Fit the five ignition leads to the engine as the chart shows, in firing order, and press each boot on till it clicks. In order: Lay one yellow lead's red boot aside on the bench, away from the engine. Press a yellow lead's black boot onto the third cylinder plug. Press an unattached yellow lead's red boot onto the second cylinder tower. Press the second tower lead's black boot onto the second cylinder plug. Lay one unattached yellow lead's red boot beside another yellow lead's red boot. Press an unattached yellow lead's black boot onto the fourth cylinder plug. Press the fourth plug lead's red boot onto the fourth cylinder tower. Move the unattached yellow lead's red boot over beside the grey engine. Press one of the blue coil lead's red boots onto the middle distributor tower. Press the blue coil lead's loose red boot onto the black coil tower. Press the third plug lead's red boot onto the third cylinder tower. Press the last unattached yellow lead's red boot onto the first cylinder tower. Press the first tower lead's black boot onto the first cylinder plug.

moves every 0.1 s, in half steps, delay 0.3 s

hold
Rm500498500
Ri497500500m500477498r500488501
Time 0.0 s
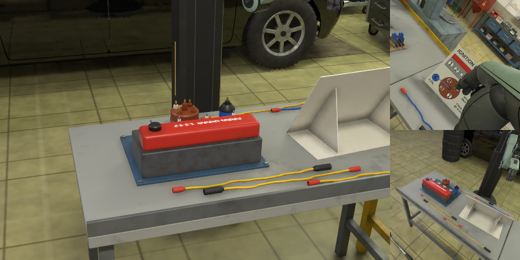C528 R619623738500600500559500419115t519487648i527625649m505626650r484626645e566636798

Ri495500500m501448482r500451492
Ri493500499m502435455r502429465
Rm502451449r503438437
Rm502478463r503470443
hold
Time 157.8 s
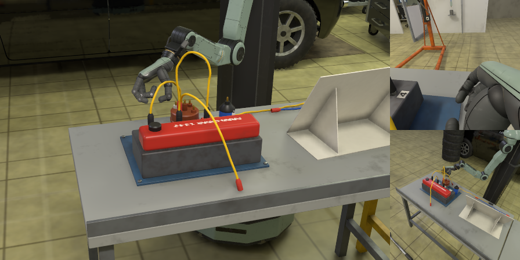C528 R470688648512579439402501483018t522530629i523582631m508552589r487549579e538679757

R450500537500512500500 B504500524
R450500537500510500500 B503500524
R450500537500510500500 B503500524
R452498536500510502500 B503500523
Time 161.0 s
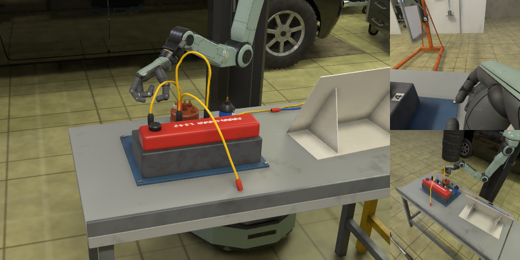C528 R468688649510579440401501484018t522530629i523582631m508552589r487549579e545679751

R484500513500504500500 B501500507
R484500511502504500500 B501500507
R484500511 B501500506
R487500509500502500500 B501500505
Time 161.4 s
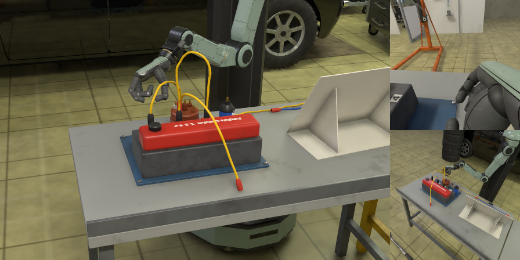C528 R467688650510579439401501485018t522530629i523582631m508552589r487549579e545679751

R489500508500504500500 B501500504
R489500508 B501500504
R491500508
R493500505 B500500502
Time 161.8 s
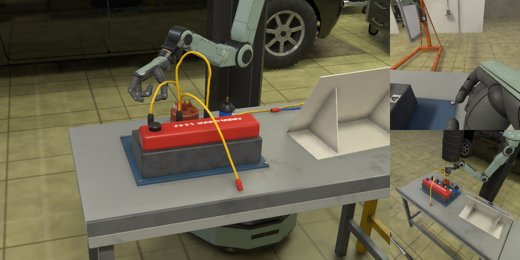C528 R467688650510579440401501485018t522530629i523582631m508552589r487549579e545679750

R495500505500502500500
R496500503
R496500503
hold
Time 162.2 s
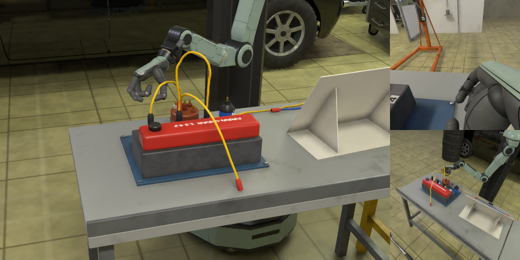C528 R466688651510579440401501486018t522530629i523582631m508552589r487549579e545678750

hold
R505502524506508499500
R512504549514518497500
R531506561520524496500
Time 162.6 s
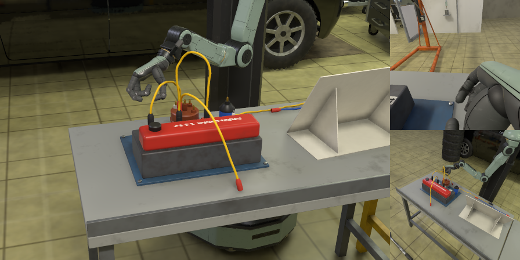C528 R465688651509579440401501486018t522530629i523582631m508552589r487549579e545678750

R549510563524528497500
R570516555526532497500
R584520544528534496500
R593524534528534496500
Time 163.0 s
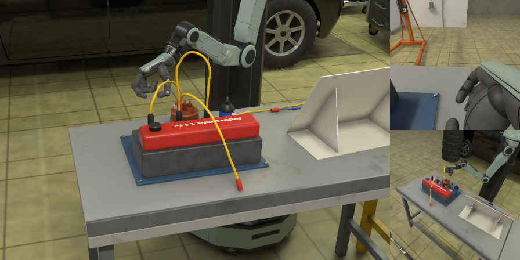C528 R470690662503585448400504501018t522530629i523582631m508552589r487549579e549680753

R591530527526532497500
R567536511518524498500
R538540496512514498500
R514540489507506496500
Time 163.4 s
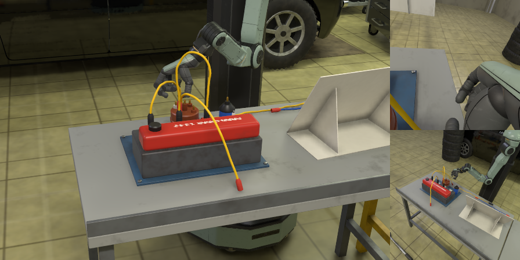C528 R488695672493593465404503527018t522530629i523582631m508552589r487549579e557681755

R500532488
R496516493
R500504498
hold
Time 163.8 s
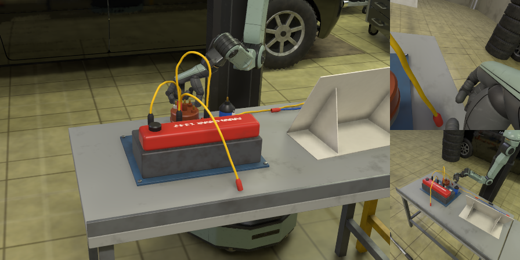C528 R494703672491596473407502537018t522530629i523582631m508552589r487549579e559681754

hold
R498514488509494504500t500502500i500498500
R496530478518490509500t500502499i500497499
R496532480518490509500t500501500i500499500
